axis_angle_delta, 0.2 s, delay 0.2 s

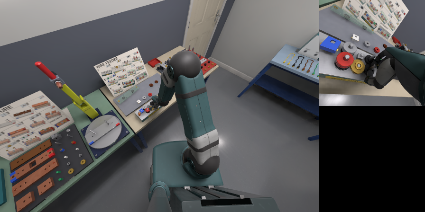R 499 194 53, -2 4 -100, 95 32 0, 8, tips 17 30 107, 18 61 109, 7 45 63. Base. Head -2 57. Camera 9 170 804, 54 -1 -84, -3 -100 0

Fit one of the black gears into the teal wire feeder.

position: 0.1 0.1 0.0; rotation: -0.98 -0.07 -0.18 0.1; gripper: 1.5; thumb: -0.1 -0.5 0.0; index: -0.1 0.5 0.0; middle: 0.0 0.0 0.1
